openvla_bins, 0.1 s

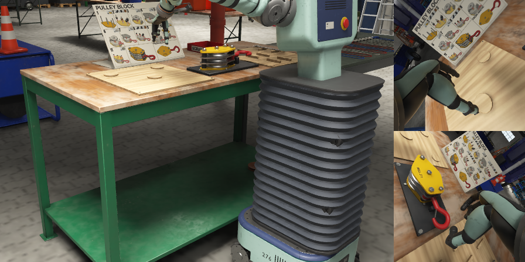R 273 -482 1860, -2 94 35, -94 -14 31, 25, tips 13 13 91, 13 66 92, 5 36 62. L -143 -353 1624, -1 94 35, 66 27 -70, 48, tips 13 2 105, 12 -81 106, 5 -37 62. Base. Camera 1248, 1 -94 -35

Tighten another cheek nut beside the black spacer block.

128 128 128 128 128 128 81 128 128 128 128 128 128 128 128 128 128 128 128 128 128 128 152 128 128 128 128 128 128 128 128 128 128 128 128
